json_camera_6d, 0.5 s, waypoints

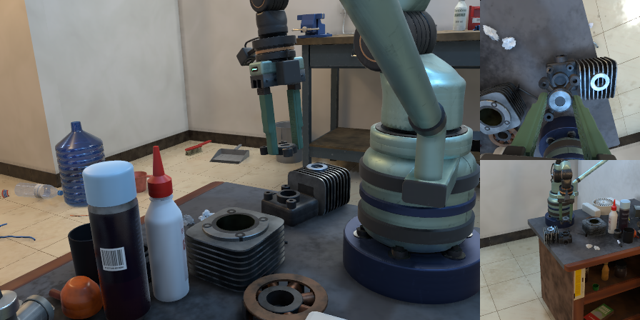R 75 -26 710, 13 97 20, 87 -20 45, 39. Camera 314, -5 -96 -29
{"arm": {"position": [0.075, -0.026, 0.710], "rotation": [-0.479, -0.113, 0.870, 0.868, -0.204, 0.452], "gripper": 0.039}}

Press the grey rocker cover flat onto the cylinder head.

{"arm": {"position": [0.078, -0.015, 0.710], "rotation": [-0.481, -0.108, 0.870, 0.867, -0.205, 0.454], "gripper": 0.032}}
